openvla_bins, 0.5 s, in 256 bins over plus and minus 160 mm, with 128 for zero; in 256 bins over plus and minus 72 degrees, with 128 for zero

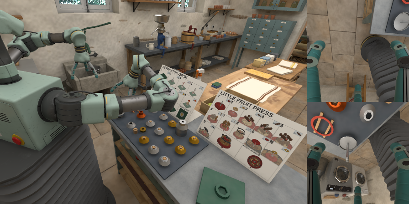R -178 -34 944, -43 76 49, -59 17 -79, 142, tips 0 -82 147, 71 41 147, -71 41 147. L -448 -184 1018, -4 83 55, 96 19 -21, 142, tips 0 82 147, 71 -41 147, -71 -41 147. Base. Camera 1550, 4 -83 -55

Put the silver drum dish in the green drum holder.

98 102 137 137 117 89 255 128 128 128 128 128 128 128 128 128 128 128 128 128 128 128 255 128 128 128 128 128 128 128 128 128 128 128 128
